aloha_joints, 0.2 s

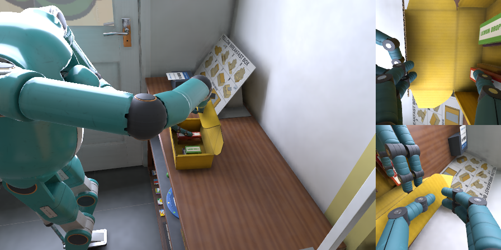R joints 89 42 -85 85 105 -28 -19, 558 61 972, 27 71 -65, 21 61 76, 11, tips 0 -14 144, 12 13 146, -12 14 146. L joints 21 24 -47 104 -54 -44 78, 518 56 879, 98 -22 -5, -5 4 -100, 107, tips 0 73 146, 12 -52 149, -12 -49 151. Torso joints 487. Base. Camera 321 -808 1533, 17 78 -61, 99 -15 8
[0.373, 0.419, -0.828, 1.820, -0.940, -0.761, 1.360, 0.85, 0.000, 0.073, 0.146, 0.012, -0.052, 0.149, -0.012, -0.049, 0.151, 1.559, 0.740, -1.483, 1.487, 1.840, -0.490, -0.328, 0.08, 0.000, -0.014, 0.144, 0.012, 0.013, 0.146, -0.012, 0.014, 0.146, 0.487, 0.000, 0.000, 0.000]

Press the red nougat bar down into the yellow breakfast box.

[0.354, 0.435, -0.834, 1.892, -0.907, -0.798, 1.309, 0.78, 0.000, 0.062, 0.145, 0.012, -0.049, 0.146, -0.012, -0.052, 0.146, 1.558, 0.743, -1.490, 1.495, 1.829, -0.491, -0.315, 0.36, 0.000, -0.050, 0.149, 0.012, 0.015, 0.147, -0.012, 0.015, 0.147, 0.485, 0.000, 0.000, 0.000]
